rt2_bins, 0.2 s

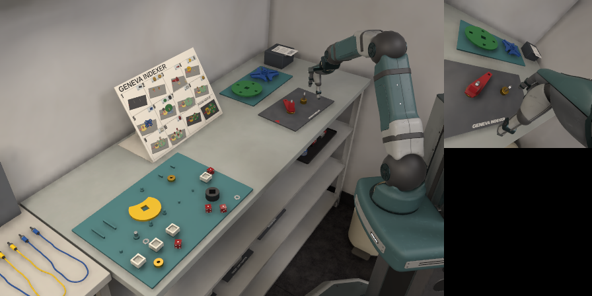R 106 -653 110, 1 0 -100, 3 -100 0, 65, tips 15 -9 124, 16 98 126, 6 44 74. Base. Camera 655 828 960, -9 -80 -60, -99 11 -1

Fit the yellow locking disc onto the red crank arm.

0 128 128 128 128 128 128 82 128 128 128 128 128 128 128 128 128 128 128 132
